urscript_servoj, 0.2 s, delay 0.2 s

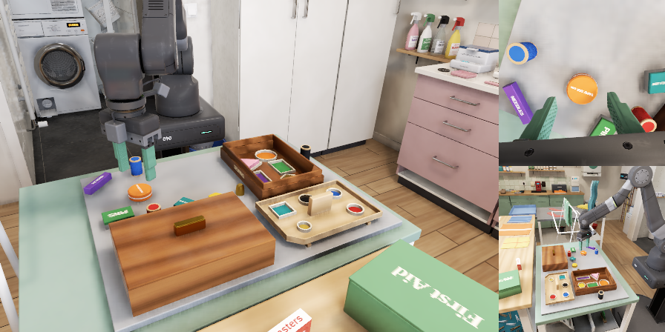R joints 17 42 83 0 55 37, 533 -216 76, 0 1 -100, 82 58 0, 62. Torso joints 455. Base. Camera 1202 -292 435, -79 39 -48, 43 90 2
servoj([0.3042, 0.7308, 1.4521, 0.0079, 0.9614, 0.6479])
rq_move(111)
set_torso([0.455])
set_base([0.000, 0.000, 0.0000])

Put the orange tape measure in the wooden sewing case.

servoj([0.3047, 0.7327, 1.4567, 0.0038, 0.9529, 0.6512])
set_base([0.000, 0.000, -0.0003])
